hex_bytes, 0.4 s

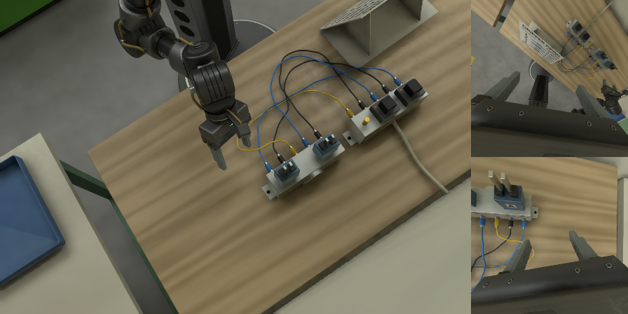R -82 955 263, 13 88 -46, -66 -27 -70, 74. L 268 540 642, 0 100 0, -49 0 -87, 110. Base. Camera 1111, -8 96 26, 100 8 0

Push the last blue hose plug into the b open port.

6D6B0285671E76D67F2BD800800800800800800000800800800
